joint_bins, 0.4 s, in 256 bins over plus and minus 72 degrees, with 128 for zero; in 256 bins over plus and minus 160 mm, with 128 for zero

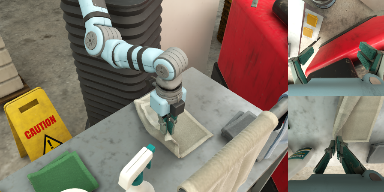R joints 35 36 67 30 -106 15, 426 -453 133, 0 0 -100, 49 87 0, 4. L joints 69 0 46 0 -115 0, 552 212 263, 0 0 -100, 0 100 0, 120. Torso joints 431. Camera 569 -896 714, -31 65 -70, 91 42 -1

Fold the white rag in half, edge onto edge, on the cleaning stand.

129 127 128 127 127 129 0 128 128 128 128 128 128 255 128
